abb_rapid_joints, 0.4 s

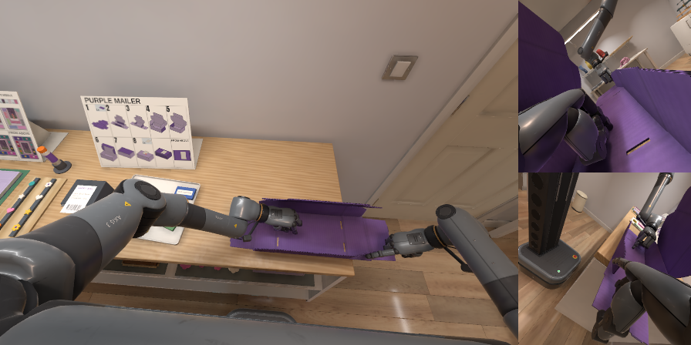R joints -2 48 -11 77 85 -76 -103, 372 -431 841, 0 -5 -100, 1 100 -5, 58, tips 17 19 108, 33 143 96, 6 44 75, -13 40 66. L joints 51 19 -115 58 38 34 20, 437 -97 833, 1 -48 -88, -2 88 -48, 0, tips 23 -44 81, 24 -50 125, 6 -44 75, -13 -40 67. Torso joints 859. Base. Camera 122 6 1604, 59 5 -81, 8 -100 0
T_ROB_R: MoveAbsJ [-2.0,47.6,-10.8,76.5,84.5,-76.3,-103.2], vmax, fine, tool0;
T_ROB_R: g_MoveTo 58.1;
T_ROB_R: Set_thumb [17.2,18.8,108.0];
T_ROB_R: Set_index [33.3,142.8,96.4];
T_ROB_R: Set_middle [5.6,44.1,75.3];
T_ROB_R: Set_ring [-13.1,40.3,66.4];
T_ROB_L: MoveAbsJ [50.7,19.1,-114.8,58.5,37.5,33.8,20.1], vmax, fine, tool0;
T_ROB_L: g_MoveTo 0.0;
T_ROB_L: Set_thumb [23.3,-43.7,80.6];
T_ROB_L: Set_index [23.7,-49.7,124.6];
T_ROB_L: Set_middle [5.6,-43.6,75.4];
T_ROB_L: Set_ring [-13.1,-40.4,67.1];
Set_torso [858.7];
Set_base [0.0,0.0,0.0];

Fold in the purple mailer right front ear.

T_ROB_R: MoveAbsJ [3.3,45.9,-12.9,74.9,82.9,-77.0,-99.7], vmax, fine, tool0;
T_ROB_R: g_MoveTo 58.2;
T_ROB_R: Set_thumb [16.6,18.6,108.0];
T_ROB_R: Set_index [33.3,141.9,96.3];
T_ROB_R: Set_middle [5.6,43.3,76.0];
T_ROB_R: Set_ring [-13.1,40.3,66.6];
T_ROB_L: MoveAbsJ [50.3,18.4,-115.3,57.4,37.5,33.9,20.1], vmax, fine, tool0;
T_ROB_L: Set_thumb [23.4,-44.1,80.5];
T_ROB_L: Set_index [23.6,-50.0,124.3];
T_ROB_L: Set_middle [5.6,-43.6,75.3];
T_ROB_L: Set_ring [-13.0,-40.4,67.0];
Set_base [0.1,0.0,0.0];
